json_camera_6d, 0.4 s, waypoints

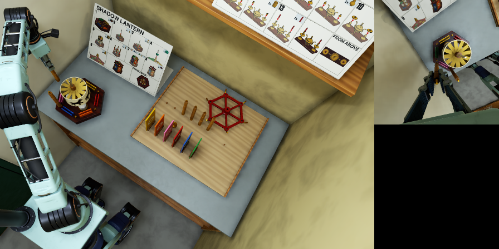R -579 -250 1161, -12 34 93, 67 72 -17, 15. Base. Camera 1321, 12 -33 -93
{"arm": {"position": [-0.579, -0.250, 1.161], "rotation": [0.728, -0.608, 0.316, 0.674, 0.719, -0.171], "gripper": 0.015}, "base": [0.000, 0.000, 0.000]}

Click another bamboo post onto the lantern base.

{"arm": {"position": [-0.585, -0.230, 1.215], "rotation": [0.728, -0.609, 0.315, 0.674, 0.719, -0.169], "gripper": 0.000}, "base": [0.000, 0.000, 0.000]}
